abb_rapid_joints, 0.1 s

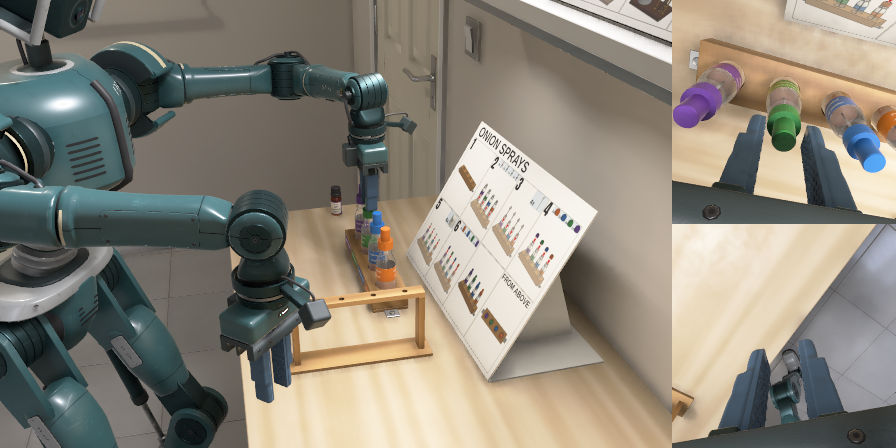R joints 107 45 -114 66 -74 85 -147, 564 -361 1018, 0 0 -100, -26 -97 0, 24. L joints 84 42 -78 88 -95 97 -105, 516 228 991, 0 0 -100, 50 -87 0, 29. Torso joints 411. Base. Camera 878 -1020 1575, -29 85 -44, 95 31 -4
T_ROB_R: MoveAbsJ [107.3,45.1,-113.6,66.3,-74.4,84.9,-146.9], vmax, fine, tool0;
T_ROB_R: g_MoveTo 23.8;
T_ROB_L: MoveAbsJ [83.8,42.3,-78.5,88.0,-94.9,97.3,-105.2], vmax, fine, tool0;
T_ROB_L: g_MoveTo 28.9;
Set_torso [410.6];
Set_base [0.0,0.0,0.0];

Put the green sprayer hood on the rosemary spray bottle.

T_ROB_L: MoveAbsJ [84.1,42.3,-78.3,88.0,-94.7,97.6,-105.2], vmax, fine, tool0;
T_ROB_L: g_MoveTo 30.7;
Set_base [0.0,0.1,0.0];
